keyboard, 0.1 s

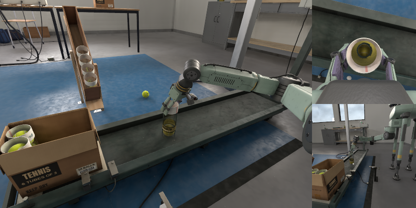R 90 438 701, -25 92 30, 76 0 65, 73. Camera 625, 2 51 86, 100 -3 0

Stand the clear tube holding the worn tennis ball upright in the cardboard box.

> r14 x9
